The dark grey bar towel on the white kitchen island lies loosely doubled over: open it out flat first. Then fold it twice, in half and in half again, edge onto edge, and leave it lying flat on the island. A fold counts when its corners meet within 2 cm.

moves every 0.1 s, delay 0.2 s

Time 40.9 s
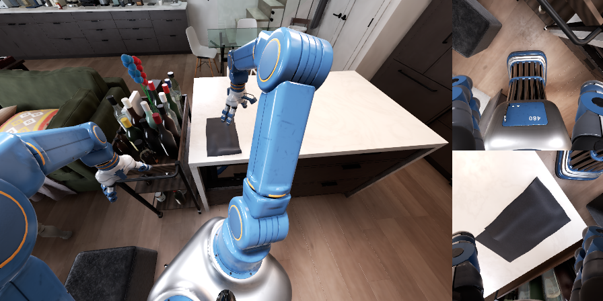C552 R513611391500600500437500423115t500428616i515570617m485570617e531530320 L416622310500600500563500577115t500572616i515429617m485429617e448530250

hold
R499503501500505500500
R497508502500514500500
R495513504500523500500
R493517506500530500500
R491520507500534500500
R492521507500536500500
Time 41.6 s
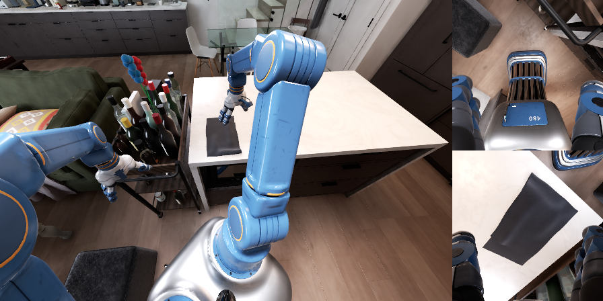C552 R512615393500600500419500441115t500428616i515570617m485570617e530531322 L416622310500600500563500577115t500572616i515429617m485429617e448530250

R492521506500536500500
R492520506501536500500
R491520507501536500500
R492521507500537500500
R492521507500537500500
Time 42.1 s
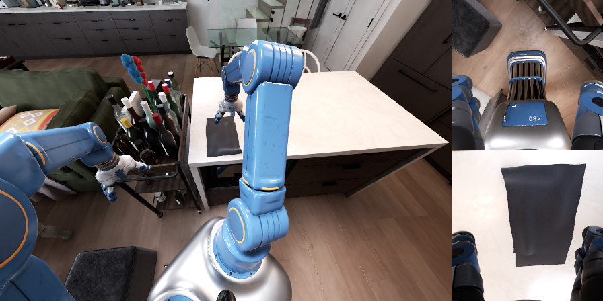C552 R507626396500600500400500505115t500428616i515570617m485570617e524536329 L416622310500600500563500577115t500572616i515429617m485429617e448530250

R492521507500536500500
R491520506500536500500
R491520506500536500500
R492520507501535500500
R492520506501535500500
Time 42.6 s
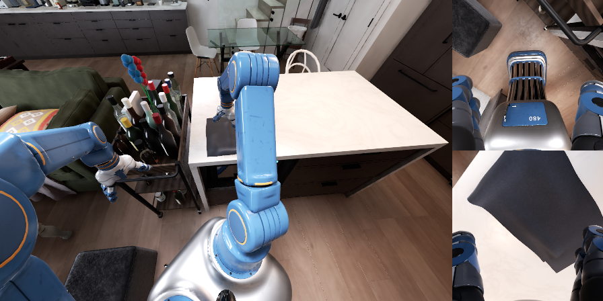C552 R502638400500600499427501568115t500428616i515570617m485570617e517543335 L416622310500600500563500577115t500572616i515429617m485429617e448530250

R493518506501532500500
R494516505500528500500
R495513504500523500500
R496510503500517500500
R498506501500510500500
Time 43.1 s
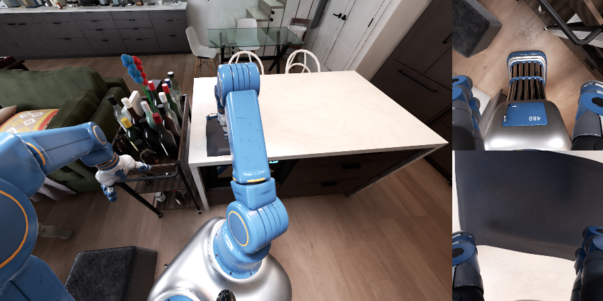C552 R498648404500600500478501598115t500428616i515570617m485570617e509550340 L416622310500600500563500577115t500572616i515429617m485429617e448530250

hold
R500499500501501500500
hold
hold
R500506500
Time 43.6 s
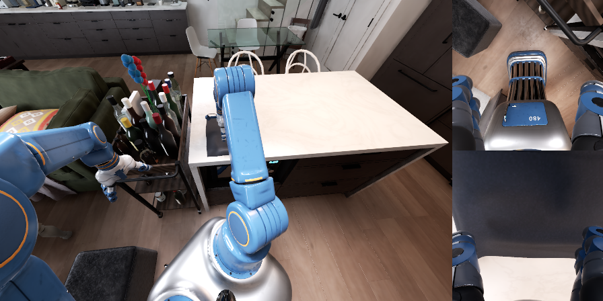C552 R497650404500600500491500600115t500428616i515570617m485570617e507552341 L416622310500600500563500577115t500572616i515429617m485429617e448530250

R500514500
R499521501
R499525502
R499525501
R499521501
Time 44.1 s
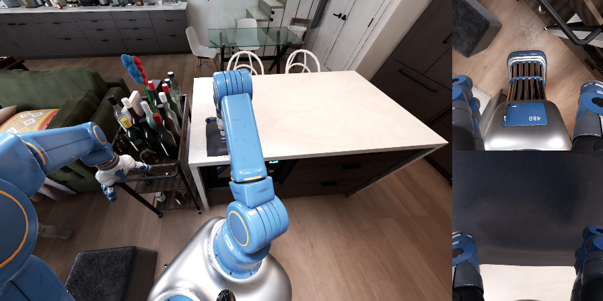C552 R497657405500600500491500600115t500428616i515570617m485570617e506555343 L416622310500600500563500577115t500572616i515429617m485429617e448530250

R500515500
R500510500
R500505500
R500505500
hold
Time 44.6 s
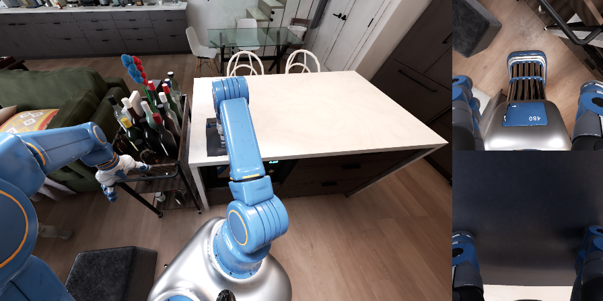C552 R496665406500600501491499600115t500427615i515571617m485571617e505561347 L416622310500600500563500577115t500572616i515429617m485429617e448530250

hold
Rt500502501
R500504499
R500503499
R501503499499497500500
R502503499499493500500t500503501
R503503499499489500500
R504502500500485500500t500502501i501498501
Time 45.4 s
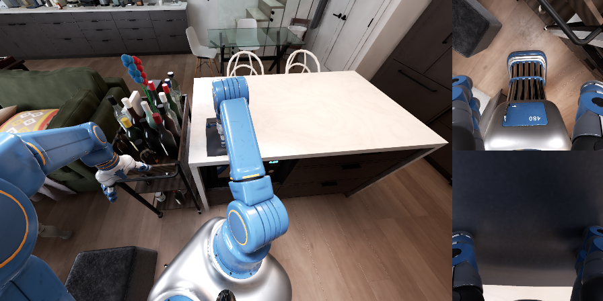C552 R497665406500600500489500599115t500427615i515571617m484571617e505562347 L416622310500600500563500577115t500572616i515429617m485429617e448530250

R505502500500482500500t500502501
R505502499499481500500m501499500
R505502499499481500500i501497501m501498501
R505502499499481500500
R505502499500481500500
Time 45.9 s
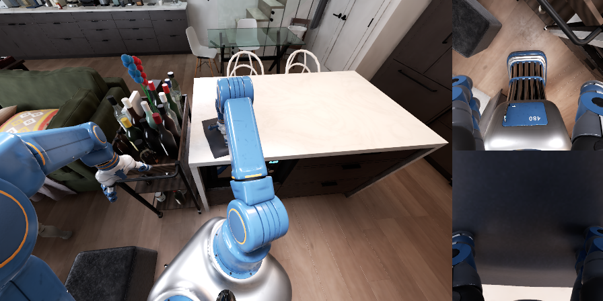C552 R499665405500600500463500593115t500428615i515572617m484571617e508561347 L416622310500600500563500577115t500572616i515429617m485429617e448530250

R505503499500481500500
R505503498499481500500i501498501
R505502497499481500500m501499500
R505502495499481500500t500501500
R504502494499481500500m502499501
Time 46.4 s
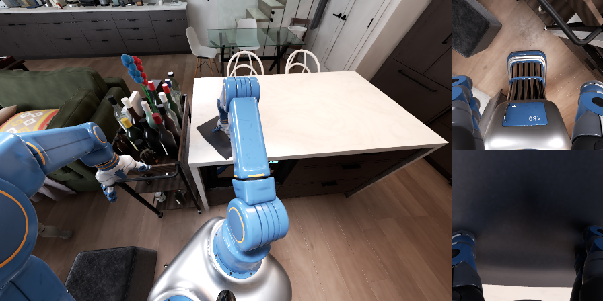C552 R501665405500600500434500575115t500429616i515570617m484570617e512561348 L416622310500600500563500577115t500572616i515429617m485429617e448530250

R504502493500481500500t500501500
R504502492500481500500t500502501
R503502493499481500500t500503502
R504502493499481500500t500505502i500498501
R504503492500481500500t500506502m500498500
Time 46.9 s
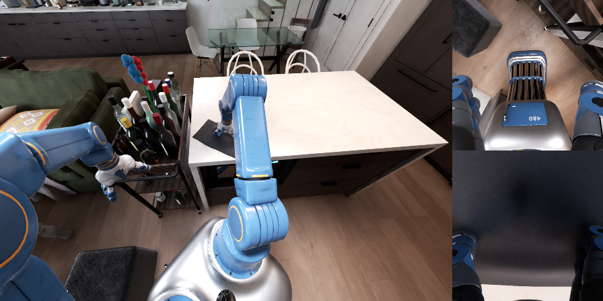C552 R503665403499600500412500548115t500429616i516570617m485571618e516559347 L416622310500600500563500577115t500572616i515429617m485429617e448530250

R504503492500481500500t500506502
R504502493500482500500t500505502
R504503494500482501500t500505502
R504503494500483501500t500505502
R503503495499486501500i500500501
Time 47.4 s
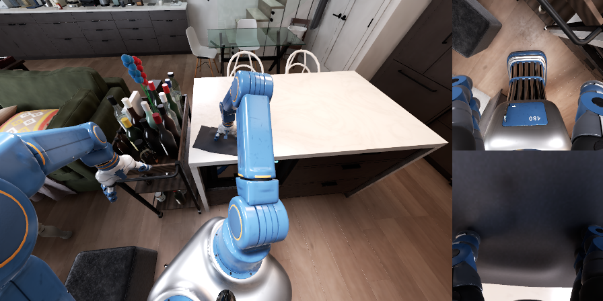C552 R504665399500600500401500516113t500434617i516569618m485569618e520557346 L416622310500600500563500577115t500572616i515429617m485429617e448530250

R503502496499489501500i500501500m500501500
R502502497500491501500
R501503498500493501500
Ri500501499
Ri500503498
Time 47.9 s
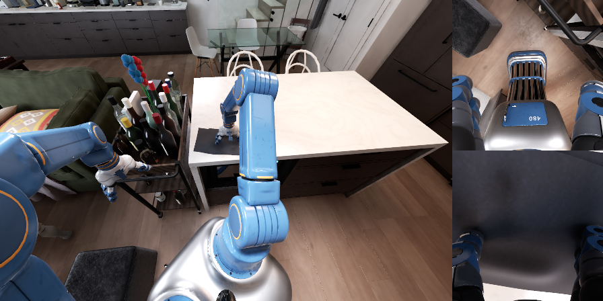C552 R506665397501600499400501493111t500437619i515570618m485570618e522556345 L416622310500600500563500577115t500572616i515429617m485429617e448530250

Ri500504497
Rt500501501i500502498
R501495500t500499499i500495498m499494500
R501484500t500506498i500490499m499489500
R498474500501500502500t500505497i500490498m500489499
R494468500t500505497i500493498m500490499
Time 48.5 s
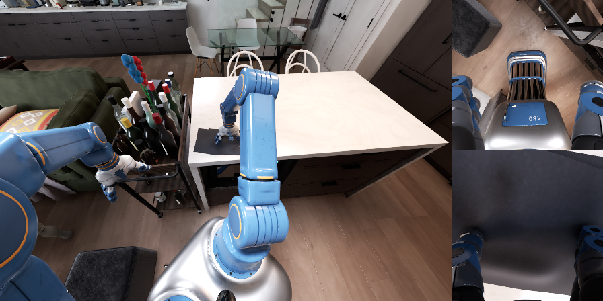C552 R506664396501600499400501490109t500437619i515569619m485569618e523555345 L416622310500600500563500577115t500572616i515429617m485429617e448530250

R486472499t500506498i500492499m500490499
R476482499t500509499i500489500m500489500
R469490499t500511500i500489500m500488500 L500500500
R467494498t500511500i500489500m500488500
R467496497t500511500i500489500m500488500
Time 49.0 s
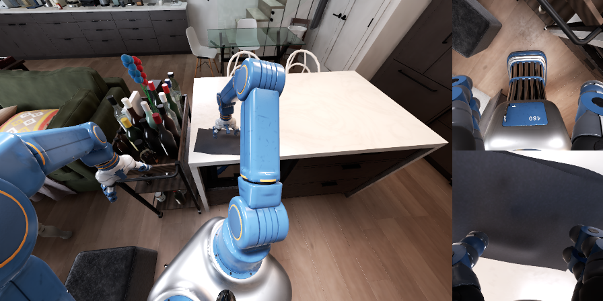C552 R500651396499600500400499490086t500445616i515554618m485553617e522548340 L416622310500600500563500577115t500572616i515429617m485429617e448530250

R467497498t500511500i500488500m500488500
R470497499t500511500i500488500m500490500
R476498498t500505499i500496499m500496499
R485498499t500513496i500490497m500490497
Rt500501500i500499500m500499500
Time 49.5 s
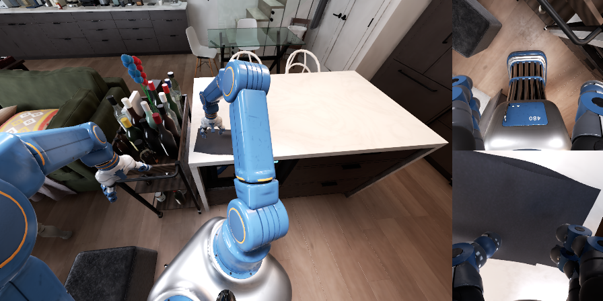C552 R482649395499600500400499490055t500460616i515539618m485538618e513549340 L416622310500600500563500577115t500572616i515429617m485429617e448530250

Rt500506498i500494499m500495499
Rt500497501i500500501m500501501
Rt500498501
R500504501500502500500
R500510505500506501500
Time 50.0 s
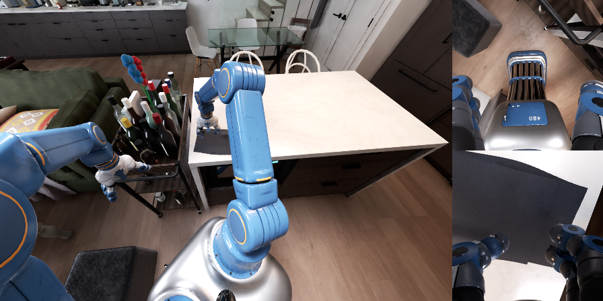C552 R478648395499600500400499490042t500468615i515533617m485532616e511550340 L416622310500600500563500577115t500572616i515429617m485429617e448530250

R499515509500510501500
R499519511500512501500
R500522510500511501500
R500524507500508501500
R500521503500505501500
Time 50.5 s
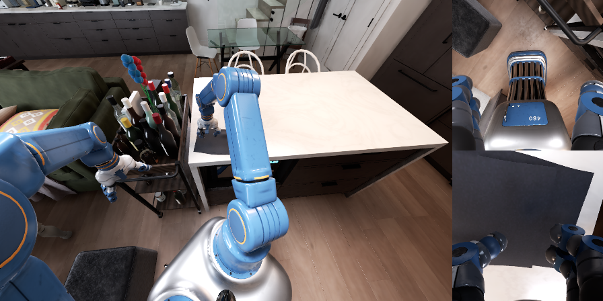C552 R478654398498600500400498503046t500465616i515533617m485533617e509555343 L416622310500600500563500577115t500572616i515429617m485429617e448530250

R500516501
R500510500
hold
hold
hold
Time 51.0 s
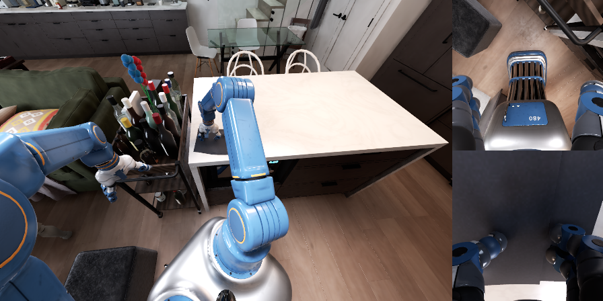C552 R478664400497600500401497512046t500465616i515533617m485533617e507562347 L416622310500600500563500577115t500572616i515429617m485429617e448530250

hold
R500501500
R500502500
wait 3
R500502499
R500502497500498500500
R500502495500496500500
R499502492500493501500
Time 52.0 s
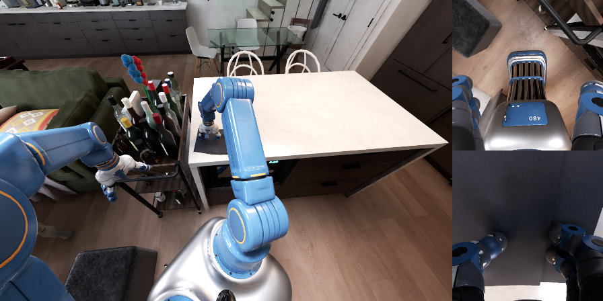C552 R478665400497600500401497511046t500465616i515533617m485533617e507562347 L416622310500600500563500577115t500572616i515429617m485429617e448530250

R498502489500491501500
R499503488500491501500
R499503490500492500500
R499502492499494500500
R499502493499496501500
